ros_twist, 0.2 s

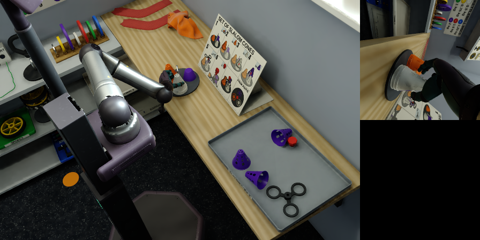R 474 265 79, 85 15 -50, -17 98 0, 62, tips 15 8 124, 23 85 125, 7 86 126, -10 40 66, -22 40 59. Base. Camera -191 -992 1434, 29 58 -76, 79 -60 -16

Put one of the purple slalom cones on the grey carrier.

twist: {linear: {x: -0.006, y: -0.001, z: 0.011}, angular: {x: 0.00, y: 0.00, z: 0.00}}
gripper: {position: 0.066}
thumb: {thumb_x: -0.001, thumb_y: -0.013, thumb_z: 0.000}
index: {index_x: 0.000, index_y: 0.019, index_z: 0.000}
middle: {middle_x: 0.000, middle_y: 0.014, middle_z: 0.000}
ring: {ring_x: 0.000, ring_y: 0.000, ring_z: 0.000}
little: {little_x: 0.000, little_y: 0.000, little_z: 0.000}
cmd_vel: {linear: {x: 0.000, y: 0.000}, angular: {z: 0.00}}
